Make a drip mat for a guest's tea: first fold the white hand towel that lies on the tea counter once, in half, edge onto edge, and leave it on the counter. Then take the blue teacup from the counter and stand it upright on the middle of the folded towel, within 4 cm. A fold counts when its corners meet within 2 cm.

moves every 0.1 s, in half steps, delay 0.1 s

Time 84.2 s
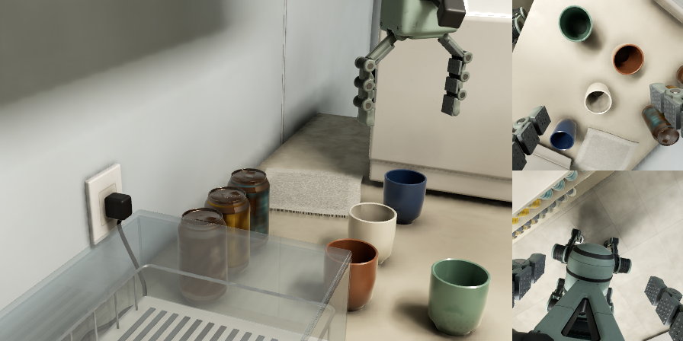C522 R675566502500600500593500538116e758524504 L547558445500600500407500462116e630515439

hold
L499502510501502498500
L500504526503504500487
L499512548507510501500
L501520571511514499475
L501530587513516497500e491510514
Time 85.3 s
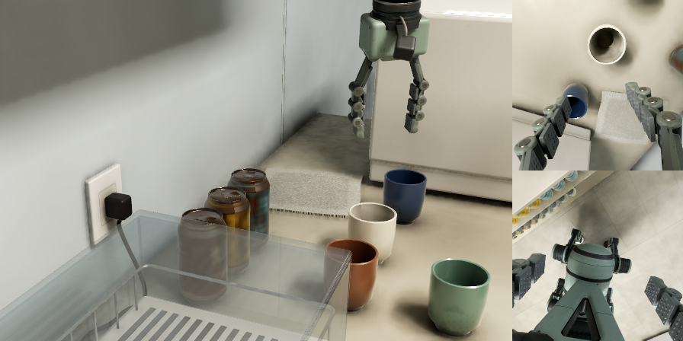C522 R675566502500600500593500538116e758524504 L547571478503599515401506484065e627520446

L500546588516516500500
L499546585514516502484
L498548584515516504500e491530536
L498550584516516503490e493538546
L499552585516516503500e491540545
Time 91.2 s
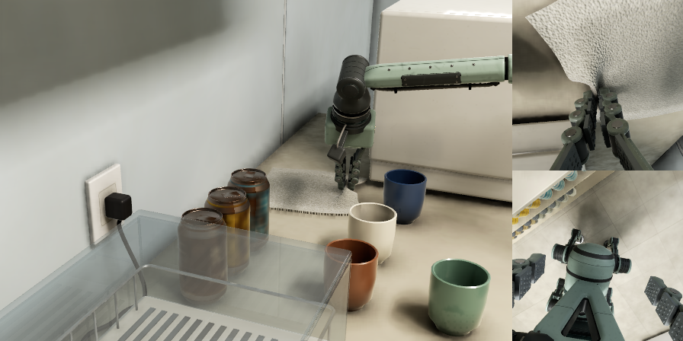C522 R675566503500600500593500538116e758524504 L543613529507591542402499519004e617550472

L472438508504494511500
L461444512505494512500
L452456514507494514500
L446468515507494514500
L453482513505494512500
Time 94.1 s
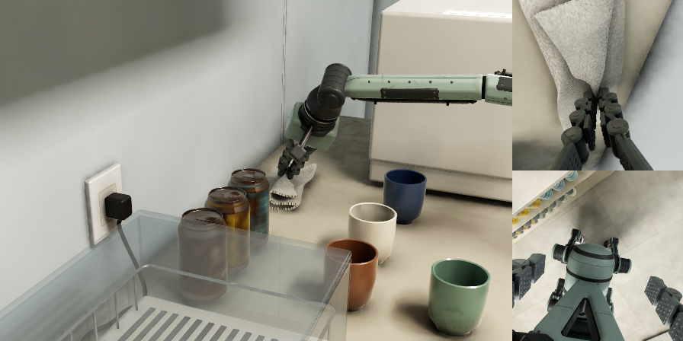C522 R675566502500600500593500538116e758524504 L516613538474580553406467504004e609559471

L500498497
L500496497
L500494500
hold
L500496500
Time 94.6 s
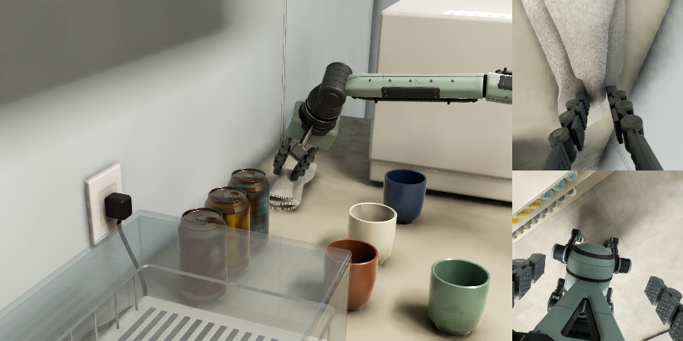C522 R675566502500600500593500538116e758524504 L516612538474581553406467504030e610559471

hold
hold
hold
L498494499
L500486497
L499474489
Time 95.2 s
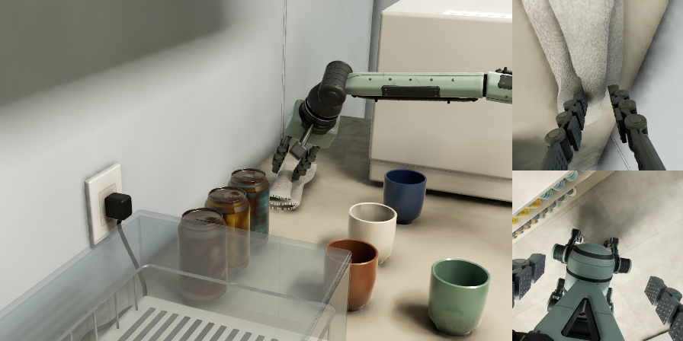C522 R675566502500600500593500538116e758524504 L516611538474581553406467504030e610558471

L496462476e502472486
L493454455e502460478
L491450438500500500503e505454475
L491454430
L489462426500500500511
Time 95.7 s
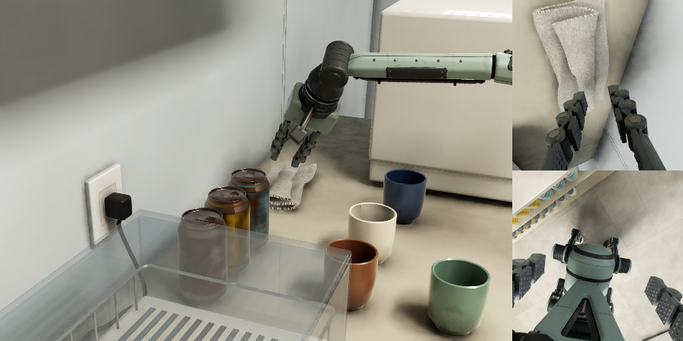C522 R675566502500600500593500538116e758524504 L514600528474580554406467504030e611550467

L487468422
L487474424498500499505
L490482440
L493492458
L497498479
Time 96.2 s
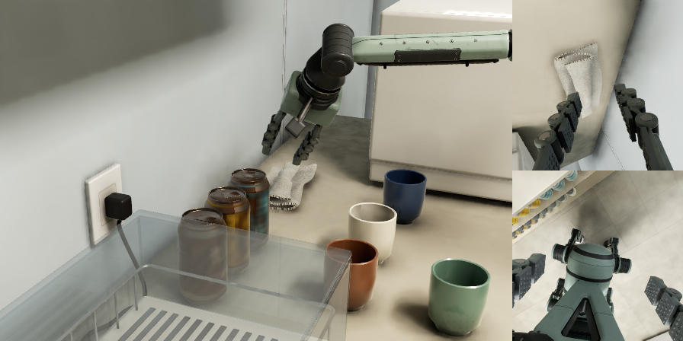C522 R675566502500600500593500538116e758524504 L512592508474580554406467504044e611540459

hold
hold
hold
hold
L502500501496510507500
L502500501491524514500
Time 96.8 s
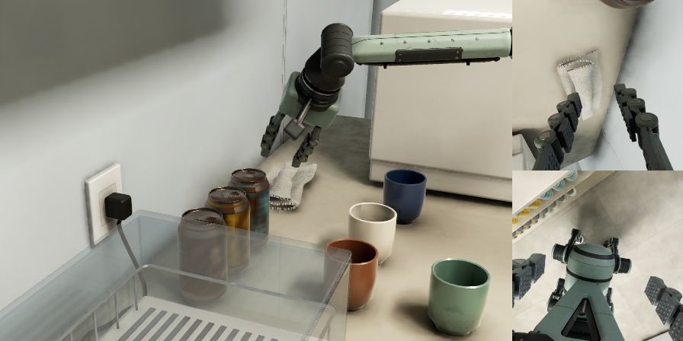C522 R675566502500600500593500538116e758524504 L511592506474581553406467504044e611539458

L502502501486540523500
L502504501483554530496
L504506501482562534500
L504506501481566536494e490498487
L503506500481566536500
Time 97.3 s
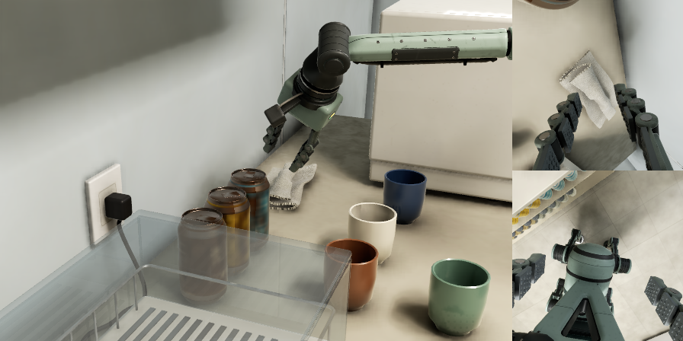C522 R675566502500600500593500538116e758524504 L512592506477582552426451545044e609540457

L503506503483566536500
L503508503483568536500
L503508503483568536497
L503510500483568536500
L504510501485568534500
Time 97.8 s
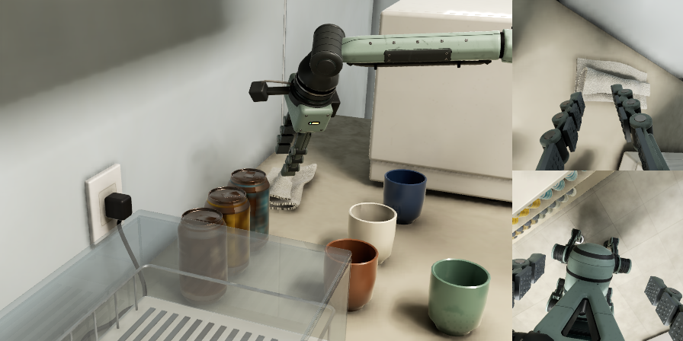C522 R675566502500600500593500538116e758524504 L513594506482584551489447584035e606540454

L504512501485568534500
L503512503487570534497
L503510503487570534500
L503512500487570534500
L503512503490570534500e489512501
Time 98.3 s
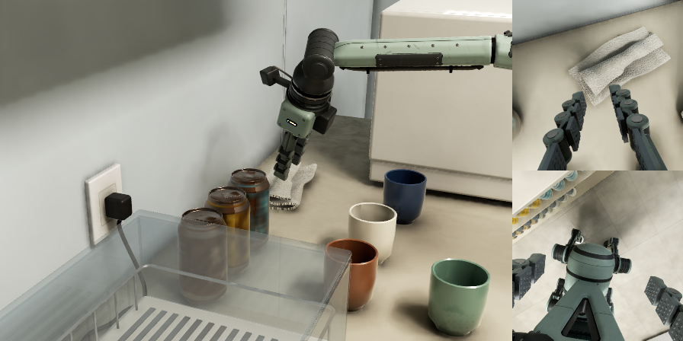C522 R675566502500600500593500538116e758524504 L514597507487586549559467573032e603542453

L502514501490570534500e491518511
L502516501490568531500e491520508
L503516503493564528500
L500516500495546522500
L501514498497528513500
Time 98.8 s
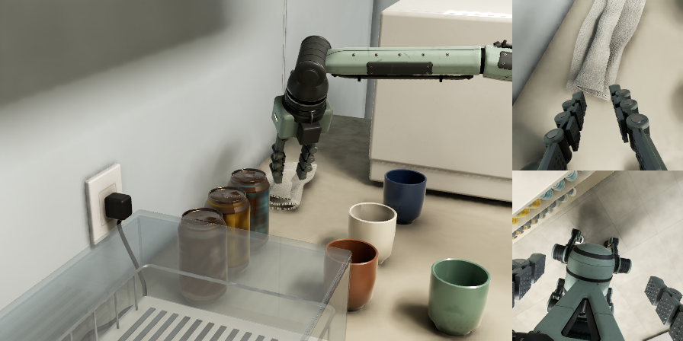C522 R675566502500600500593500538116e758524504 L514601507493588547598497521032e600546453

L502508501498514506500
L500502500
hold
hold
L500508513
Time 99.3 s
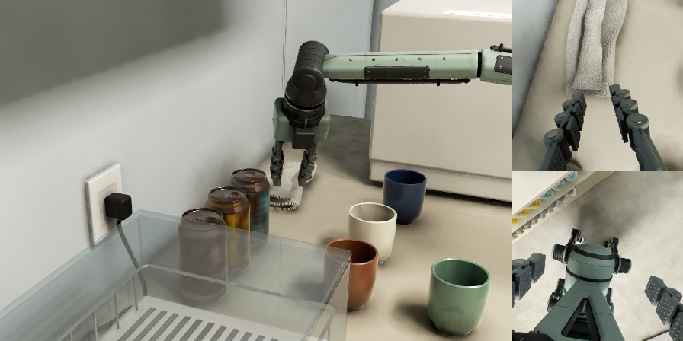C522 R675566502500600500593500538116e758524504 L515603507494588546600503508032e600547453

L498516524500498500500
L497530529
L498536530e498534524
L498534522e501532524
L500526513e501518514
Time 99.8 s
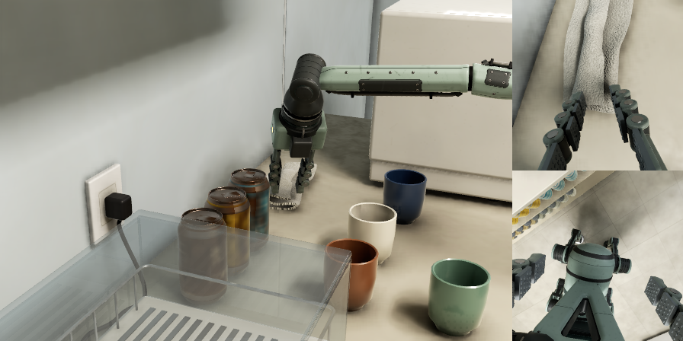C522 R675566502500600500593500538116e758524504 L514610514493588546600503508032e599553457

L499516504e502508507
L499512502
hold
L500502500500498500490
L496500499
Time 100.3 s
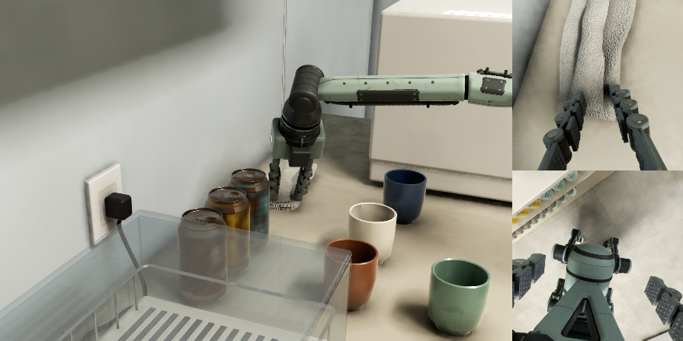C522 R675566502500600500593500538116e758524504 L514614515493588546600503509032e599556459

L493500499500500500490
L491502498
L492502501500500500477
L492502501
L492504501500500500492
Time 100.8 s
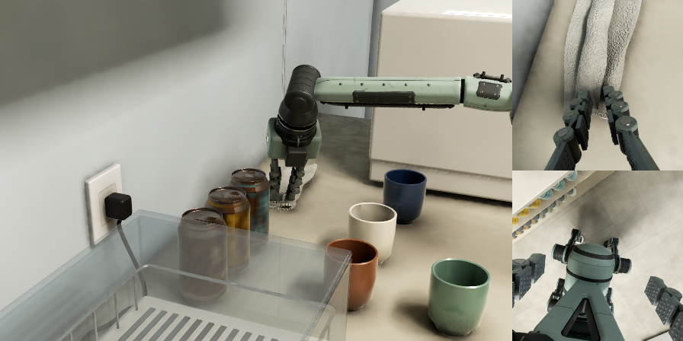C522 R675566502500600500593500538116e758524504 L512614515493588546600503509012e597558459

L494504501501500498495
L494502501
hold
hold
hold
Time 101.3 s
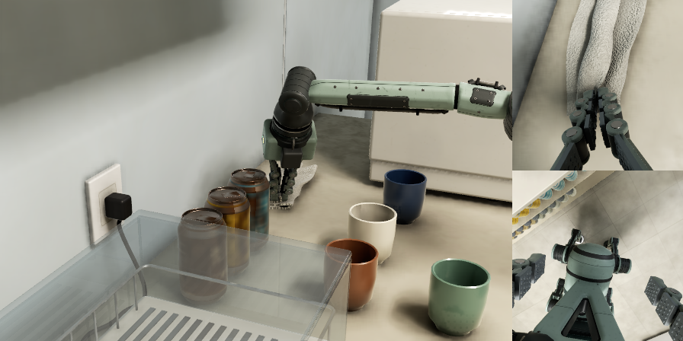C522 R675566502500600500593500538116e758524504 L511614515493588547600503509003e595560457

hold
hold
L504488501
L510474501
L523460498499496502500
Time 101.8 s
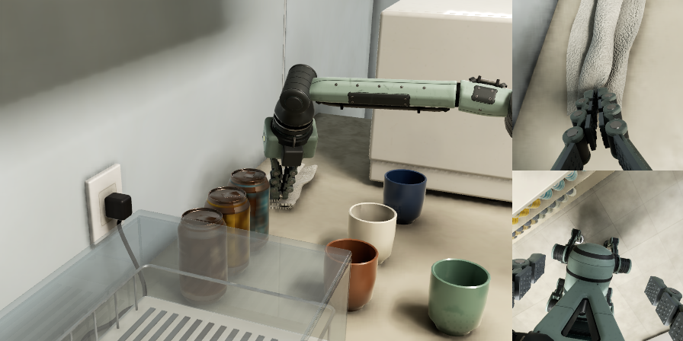C522 R675566502500600500593500538116e758524504 L511613515493588547600503509002e595559457

L535454495499494502500
L548454496500494500500
L555466496500494500500
L561478496498494499500
L560488493
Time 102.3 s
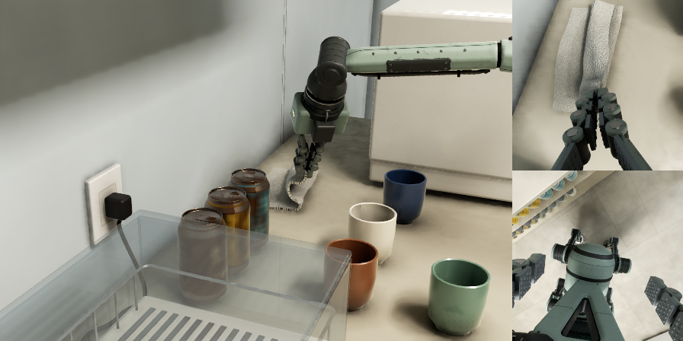C522 R675566502500600500593500538116e758524504 L523602514490588547599504514002e609544461

L548498493498496499500
L532504493
L517504496
hold
hold
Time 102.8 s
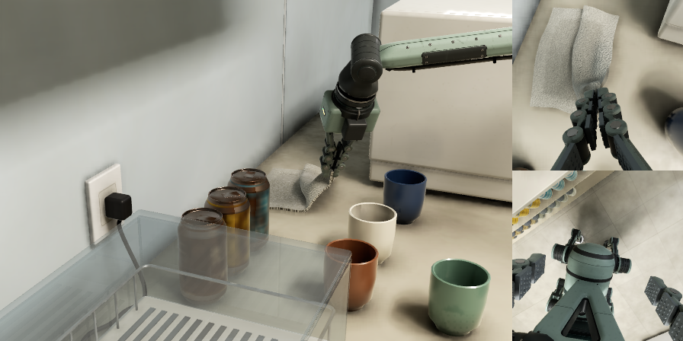C522 R675566502500600500593500538116e758524504 L533601513489588546599504516002e622536464

hold
hold
L490496502500496500500
L478490505499494502500
L462488505499492502500
L449492505500488500500
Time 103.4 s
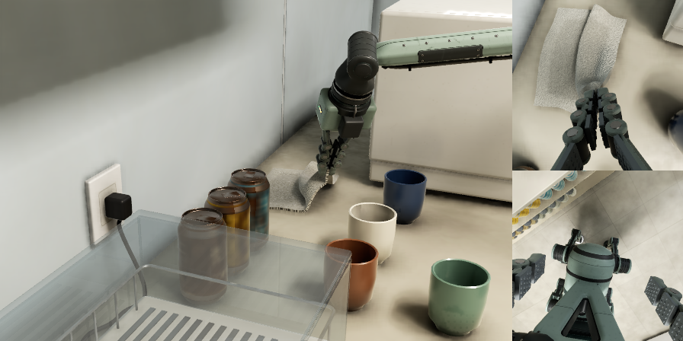C522 R675566502500600500593500538116e758524504 L530600513488588545598504518002e620538464

L442500501502486501500
L442508498502484501500
L444518498502484501500
L449528499502486501500
L454536499502486501500
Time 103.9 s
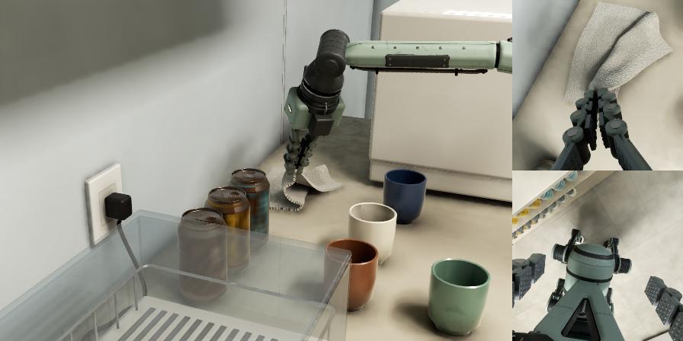C522 R675566502500600500593500538116e758524504 L515601513483589543595504531002e608547463

L462540499500486503500
L473538501500488503500
L485532503502490501500
L493522502502494501500
L497512500500496500500
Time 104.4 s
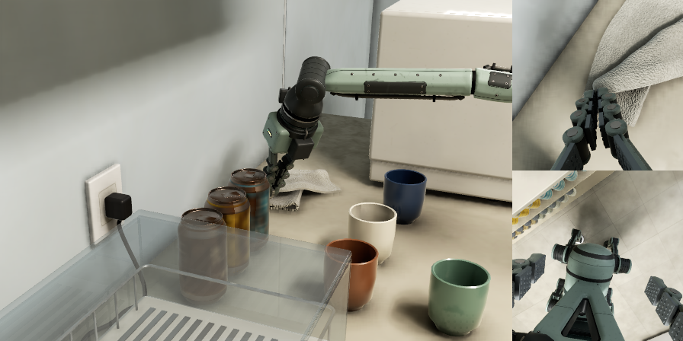C522 R675566502500600500593500538116e758524504 L506611513477588541591505541002e602556463

L499504502500498500500
hold
hold
L501498498500500500527
L501496498
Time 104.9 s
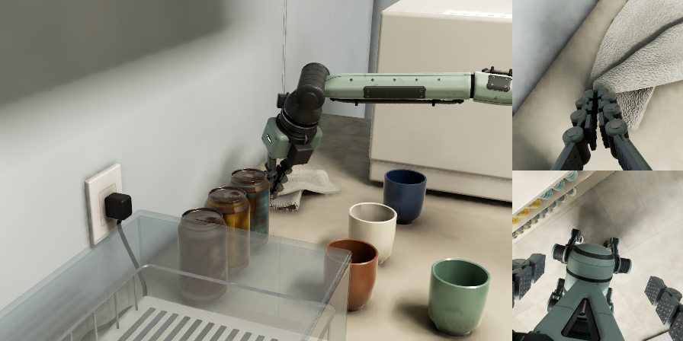C522 R675566502500600500593500538116e758524504 L506613513476588541590505542002e602556463

L501492498
L503484500
L512470505498508499500
L524460509498518499505
L545462514498534499500
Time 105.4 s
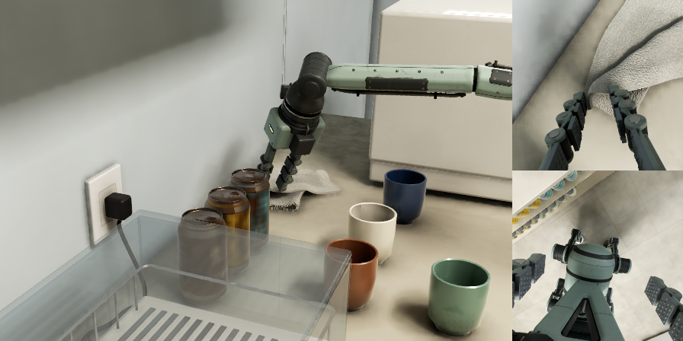C522 R675566502500600500593500538116e758524504 L508608514478588541592505538031e602555463

L565468522498550496500
L572480526501558496500
L572494526504558495500
L572504523508558496500
L565508522510554498500
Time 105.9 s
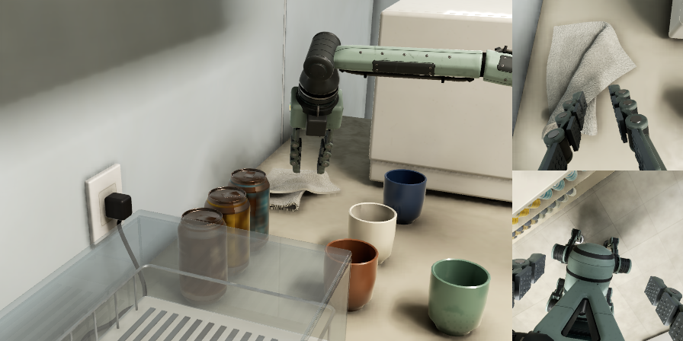C522 R675566502500600500593500538116e758524504 L526602520503588548599502490031e604550461

L548510517510542498500
L529512511507528498500
L513508503
hold
L500500500500500500500
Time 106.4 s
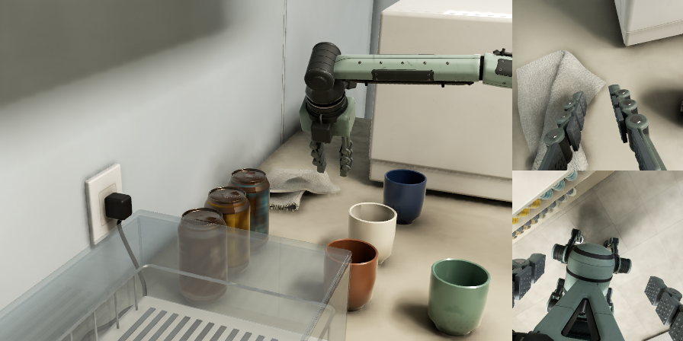C522 R675566502500600500593500538116e758524504 L535604523517585550593503463031e604550461

hold
L499502502e502508507
L504510511e507512514
L512520523e512516523
L514534530e518520525
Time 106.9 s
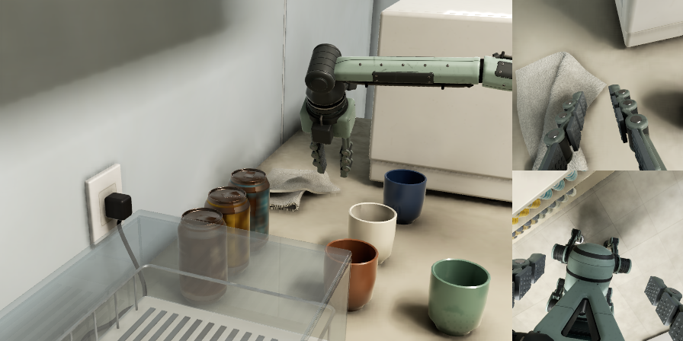C522 R675566502500600500593500538116e758524504 L536606525517585550593503463031e604552462

L514544530502498501500
L509540520
L504528511
L502520504
L502514501
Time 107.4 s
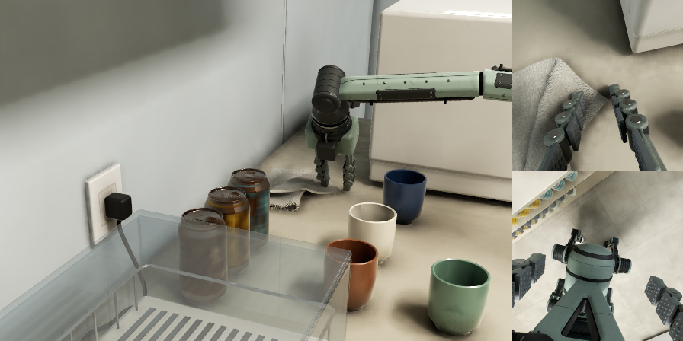C522 R675566502500600500593500538116e758524504 L538615531516584551593504464031e607556468

L502506501
L500506500498500499491
L496506502
L493506505498500499482
L493506505
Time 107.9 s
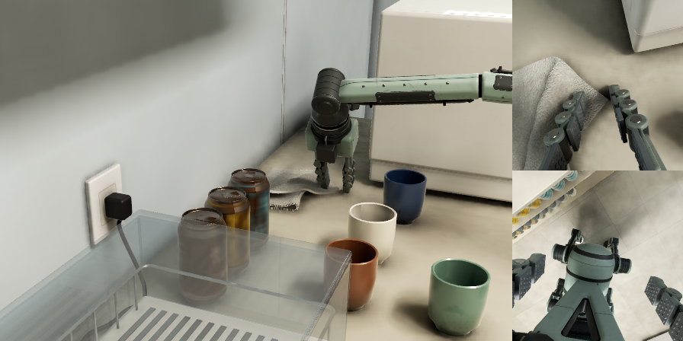C522 R675566502500600500593500538116e758524504 L538616531516585551593504464029e607557468

L492508504500500500490
L492508504500500500493
L492508504498500499493
L495508503498500499493
L496508502500500500494
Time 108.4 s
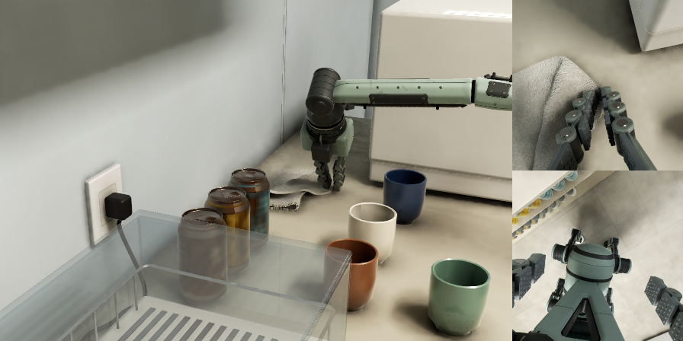C522 R675566502500600500593500538116e758524504 L536616532516585551593504464009e604560467

hold
L497508500498500499495
hold
hold
hold
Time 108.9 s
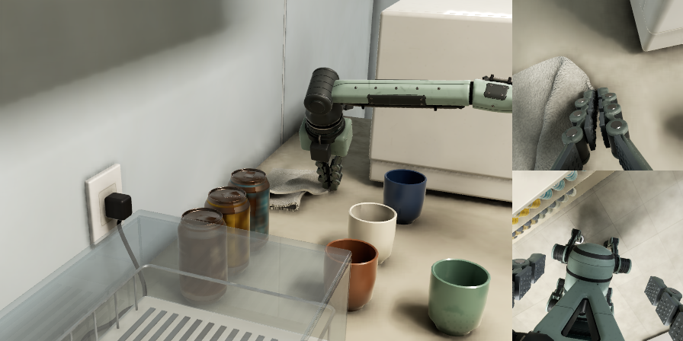C522 R675566502500600500593500538116e758524504 L536616533517585551593504463003e603560467

hold
hold
hold
L497494500502496501500
L495480503503492503500
